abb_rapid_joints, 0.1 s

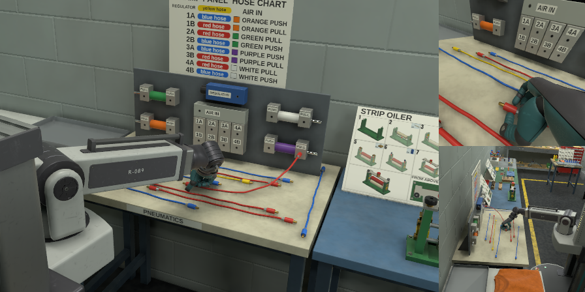R joints 18 81 15 41 -65 -35, 589 -25 -5, -15 40 -90, 97 25 -5, 5, tips 18 30 104, 19 64 103, 6 36 87, -9 31 78, -18 32 70. Torso joints 575. Base. Camera -561 -793 719, 80 46 -38, 51 -86 4
MoveAbsJ [17.6,80.6,15.2,40.5,-65.3,-35.3], vmax, fine, tool0;
g_MoveTo 5.0;
Set_thumb [18.3,30.0,103.5];
Set_index [18.7,63.6,102.6];
Set_middle [5.8,36.3,86.5];
Set_ring [-8.6,31.3,78.2];
Set_little [-18.0,32.3,70.1];
Set_torso [574.5];
Set_base [0.0,0.0,0.0];

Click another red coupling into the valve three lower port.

MoveAbsJ [17.6,80.2,15.8,40.3,-65.3,-35.4], vmax, fine, tool0;
g_MoveTo 6.0;
Set_thumb [17.3,31.0,104.5];
Set_index [17.7,65.6,106.6];
Set_middle [5.7,36.5,86.8];
Set_ring [-8.5,30.9,77.5];
Set_little [-18.4,32.5,69.6];
Set_base [0.1,0.0,0.0];
